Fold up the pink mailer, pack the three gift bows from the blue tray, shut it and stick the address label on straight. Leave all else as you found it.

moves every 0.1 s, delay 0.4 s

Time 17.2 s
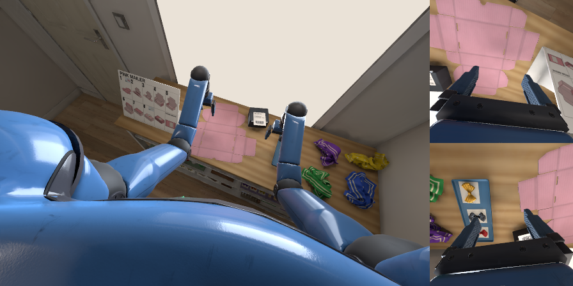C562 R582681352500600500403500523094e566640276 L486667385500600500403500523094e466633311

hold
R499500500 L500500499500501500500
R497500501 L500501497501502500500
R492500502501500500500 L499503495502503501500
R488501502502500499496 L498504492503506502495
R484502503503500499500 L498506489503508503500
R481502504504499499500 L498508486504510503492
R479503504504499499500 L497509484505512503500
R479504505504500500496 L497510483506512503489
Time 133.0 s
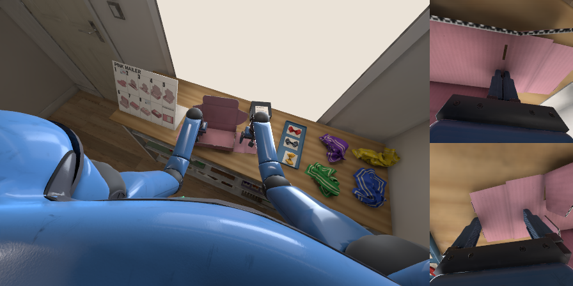C562 R551704358497600501402497517092e556639279 L479704375503598519402499520007e459647286

R495495502
R495496502
R495496502
R495496502
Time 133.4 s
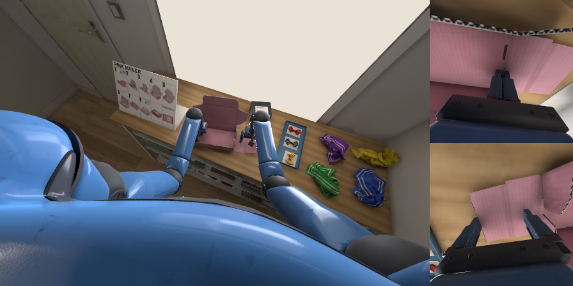C562 R551702358497600501402497517092e556639279 L479704375503598519402499520007e459647286

hold
hold
hold
hold
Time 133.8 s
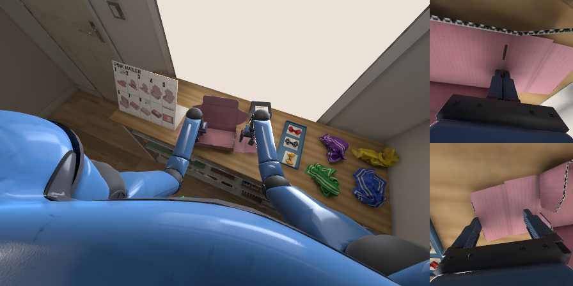C562 R551700359497600501402497517092e555639279 L479704375503598519402499520007e459647286

hold
R496499502
R495497502
R494496502
R494495502
R494495502
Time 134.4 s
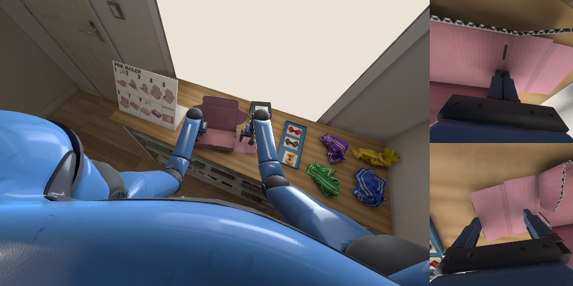C562 R550700359497600501402497517092e555639279 L479704375503598519402499520007e459647286

R494495502
R494495502
R494495502
R495496502
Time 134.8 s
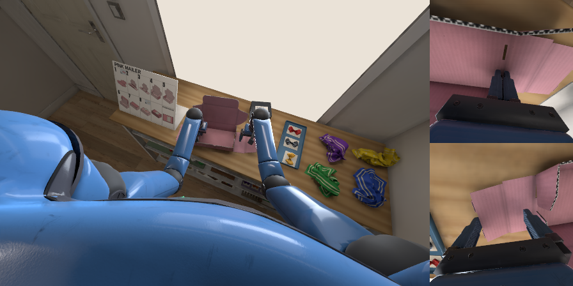C562 R550698359497600501402497517092e555639279 L479704375503598519402499520007e459647286

R495496502
R495495502
R495495502
R495495502
